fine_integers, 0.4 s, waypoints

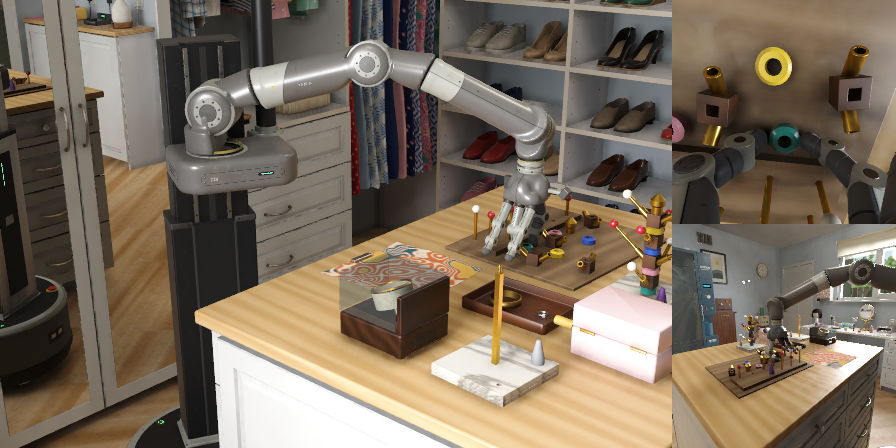R 426 648 32, 0 0 -100, 47 -88 0, 34, tips 0 -30 176, 30 121 160, 0 27 178, -30 121 160. Base. Camera 2207 -437 823, -89 31 -34, 33 94 -2
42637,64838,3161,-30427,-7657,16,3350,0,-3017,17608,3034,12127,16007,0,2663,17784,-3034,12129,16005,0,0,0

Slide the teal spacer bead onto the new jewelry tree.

42678,64726,2995,-30470,-7662,21,1401,0,-2542,17506,3034,12507,15648,0,2069,17787,-3034,12508,15648,3,0,-1
